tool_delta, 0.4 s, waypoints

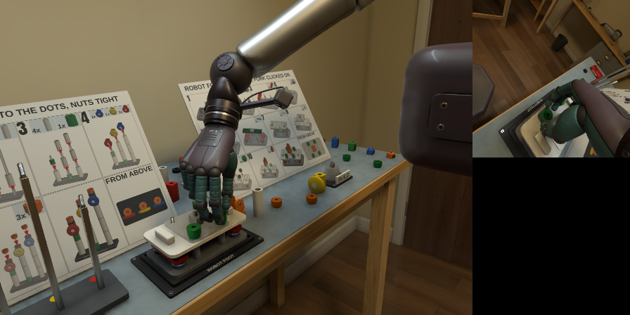R -41 246 477, 0 100 2, -38 2 -93, 29, tips 15 25 124, 23 68 125, 6 69 125, -10 40 66, -21 39 59. Base. Camera 329, -2 31 95, 100 6 0

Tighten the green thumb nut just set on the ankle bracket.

R499501505498500399501t500500500i500500500m500500501r500501499l500500500 B500500500
